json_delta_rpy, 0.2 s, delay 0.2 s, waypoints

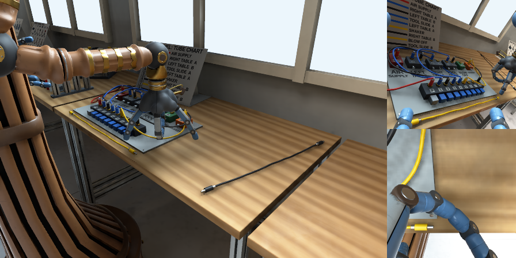R 291 -314 57, 0 0 -100, -69 -72 0, 0, tips 0 -7 162, 121 0 175, 0 7 162, -121 0 175. L 121 297 244, 84 -55 2, -19 -26 95, 195, tips 0 110 179, 110 0 179, 0 -109 179, -109 0 179. Camera -220 -1006 505, 63 64 -44, 72 -70 0

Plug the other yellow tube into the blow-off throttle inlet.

{"right": {"position": {"x": 0.2, "y": 0.2, "z": -22.5}, "rotation": {"roll": -0.1, "pitch": -0.1, "yaw": 0.9}, "thumb": {"thumb_x": 0.0, "thumb_y": 2.4, "thumb_z": -1.6}, "index": {"index_x": -0.1, "index_y": 0.0, "index_z": 0.1}, "middle": {"middle_x": 0.0, "middle_y": -4.0, "middle_z": -3.1}, "ring": {"ring_x": 0.3, "ring_y": 0.0, "ring_z": 0.2}}, "left": {"position": {"x": 1.0, "y": -0.7, "z": 0.0}, "rotation": {"roll": 0.0, "pitch": 0.1, "yaw": 0.0}, "thumb": {"thumb_x": 0.0, "thumb_y": 0.5, "thumb_z": 0.1}, "index": {"index_x": -0.3, "index_y": 0.0, "index_z": 0.8}, "middle": {"middle_x": 0.0, "middle_y": -0.4, "middle_z": -0.2}, "ring": {"ring_x": -0.7, "ring_y": 0.0, "ring_z": 0.2}}}
